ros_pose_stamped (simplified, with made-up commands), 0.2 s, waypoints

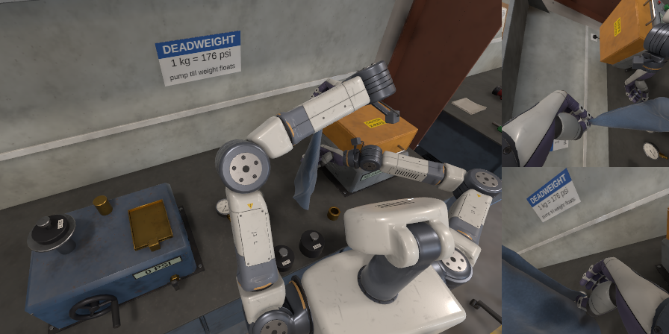R 546 -71 1144, -4 88 -47, 100 4 0, 20, tips 15 30 124, 21 64 125, 4 65 125, -13 65 122, -28 67 109. L 483 -37 1414, 32 47 -82, -83 56 0, 0, tips 15 -49 122, 23 -53 126, 5 -45 124, -13 -47 121, -27 -49 109. Base. Camera -92 311 1854, 68 -18 -72, -24 -97 1
right_pose: {position: {x: 0.5462, y: -0.0713, z: 1.1445}, orientation: {x: -0.595, y: -0.618, z: -0.354, w: 0.371}}
right_gripper: {position: 0.0195}
right_thumb: {thumb_x: 0.0153, thumb_y: 0.0299, thumb_z: 0.1245}
right_index: {index_x: 0.0213, index_y: 0.0642, index_z: 0.1251}
right_middle: {middle_x: 0.0041, middle_y: 0.0646, middle_z: 0.1251}
right_ring: {ring_x: -0.0126, ring_y: 0.0652, ring_z: 0.1220}
right_little: {little_x: -0.0280, little_y: 0.0668, little_z: 0.1093}
left_pose: {position: {x: 0.4831, y: -0.0365, z: 1.4139}, orientation: {x: -0.447, y: 0.843, z: 0.138, w: 0.265}}
left_gripper: {position: 0.0000}
left_thumb: {thumb_x: 0.0147, thumb_y: -0.0489, thumb_z: 0.1221}
left_index: {index_x: 0.0233, index_y: -0.0528, index_z: 0.1265}
left_middle: {middle_x: 0.0047, middle_y: -0.0453, middle_z: 0.1242}
left_ring: {ring_x: -0.0126, ring_y: -0.0468, ring_z: 0.1214}
left_little: {little_x: -0.0273, little_y: -0.0493, little_z: 0.1094}
base: {forward: 0.0000, left: 0.0000, turn_left: 0.000}

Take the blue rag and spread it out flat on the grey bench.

right_pose: {position: {x: 0.5496, y: -0.0650, z: 1.1453}, orientation: {x: -0.563, y: -0.648, z: -0.335, w: 0.388}}
right_gripper: {position: 0.0198}
right_thumb: {thumb_x: 0.0154, thumb_y: 0.0296, thumb_z: 0.1246}
right_index: {index_x: 0.0213, index_y: 0.0643, index_z: 0.1251}
right_middle: {middle_x: 0.0042, middle_y: 0.0650, middle_z: 0.1251}
right_little: {little_x: -0.0279, little_y: 0.0666, little_z: 0.1093}
left_pose: {position: {x: 0.4837, y: -0.0366, z: 1.4138}, orientation: {x: -0.447, y: 0.843, z: 0.138, w: 0.265}}
left_thumb: {thumb_x: 0.0204, thumb_y: -0.0793, thumb_z: 0.1032}
left_index: {index_x: 0.0180, index_y: -0.0263, index_z: 0.1136}
left_middle: {middle_x: 0.0050, middle_y: -0.0362, middle_z: 0.1191}
left_ring: {ring_x: -0.0126, ring_y: -0.0467, ring_z: 0.1214}
left_little: {little_x: -0.0271, little_y: -0.0499, little_z: 0.1094}
base: {forward: 0.0000, left: -0.0001, turn_left: 0.000}
